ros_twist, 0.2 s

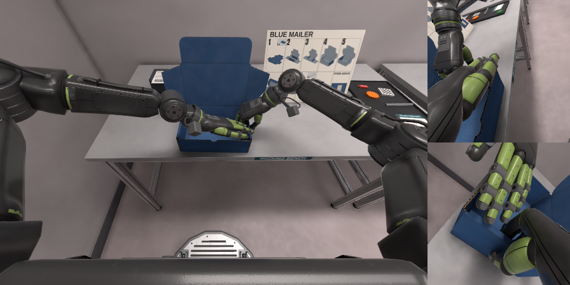R 510 -127 864, 0 2 -100, -2 100 2, 5, tips 15 36 123, 22 55 126, 5 56 122, -12 55 121, -28 54 109. L 402 -42 895, -21 -23 -95, -45 89 -12, 28, tips 55 -104 74, 27 -144 97, 5 -150 107, -17 -145 98, -40 -122 85. Base. Head 0 52. Camera 98 -1 1315, 61 0 -79, 0 -100 0

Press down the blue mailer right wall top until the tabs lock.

right_twist: {linear: {x: 0.000, y: 0.000, z: 0.000}, angular: {x: 0.00, y: 0.00, z: 0.00}}
right_gripper: {position: 0.000}
right_thumb: {thumb_x: 0.000, thumb_y: 0.000, thumb_z: 0.000}
right_index: {index_x: 0.000, index_y: 0.000, index_z: 0.000}
right_middle: {middle_x: 0.000, middle_y: 0.000, middle_z: 0.000}
right_ring: {ring_x: 0.000, ring_y: 0.000, ring_z: 0.000}
right_little: {little_x: 0.000, little_y: 0.000, little_z: 0.000}
left_twist: {linear: {x: -0.006, y: 0.000, z: -0.025}, angular: {x: 0.00, y: 0.00, z: 0.00}}
left_gripper: {position: 0.028}
left_thumb: {thumb_x: 0.000, thumb_y: 0.000, thumb_z: 0.000}
left_index: {index_x: 0.000, index_y: 0.000, index_z: 0.000}
left_middle: {middle_x: 0.000, middle_y: -0.020, middle_z: -0.020}
left_ring: {ring_x: 0.000, ring_y: 0.000, ring_z: 0.000}
left_little: {little_x: 0.000, little_y: 0.000, little_z: 0.000}
cmd_vel: {linear: {x: 0.000, y: 0.000}, angular: {z: 0.00}}
head: {pan: 0.00, tilt: 0.00}
